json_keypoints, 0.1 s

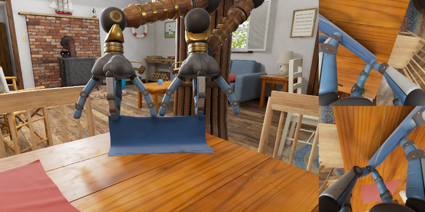R 812 -309 859, 25 6 -97, 96 10 26, 0, tips 0 -8 180, 115 0 177, 0 10 180, -116 0 177. L 754 -56 859, 25 5 -97, -96 -10 -25, 0, tips 0 5 181, 116 0 177, 0 -12 180, -116 0 177. Camera 1446 -97 1051, -96 -12 -25, -12 99 0
{"right": {"points": [781.7, -316.2, 974.9, 802.2, -310.5, 856.4, 821.4, -308.5, 861.5], "thumb": [0.0, -7.5, 179.6], "index": [115.3, 0.0, 176.8], "middle": [0.3, 9.9, 179.6], "ring": [-115.7, 0.1, 177.0]}, "left": {"points": [724.1, -61.8, 974.6, 744.2, -56.6, 856.0, 763.4, -54.7, 861.0], "thumb": [0.0, 4.5, 180.5], "index": [115.9, 0.0, 176.6], "middle": [0.3, -12.0, 180.0], "ring": [-115.9, 0.0, 176.6]}}

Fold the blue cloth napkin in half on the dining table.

{"right": {"points": [746.2, -324.1, 944.7, 774.6, -316.5, 828.0, 793.5, -314.8, 834.4], "thumb": [0.0, 15.0, 164.6], "index": [116.1, 0.0, 176.9], "middle": [0.3, -21.9, 156.7], "ring": [-116.2, 0.1, 177.0]}, "left": {"points": [687.8, -70.1, 944.4, 716.8, -62.7, 827.8, 735.6, -60.9, 834.3], "thumb": [0.0, -19.9, 164.7], "index": [116.1, 0.0, 176.2], "middle": [0.3, 20.7, 156.2], "ring": [-116.1, 0.0, 176.2]}}
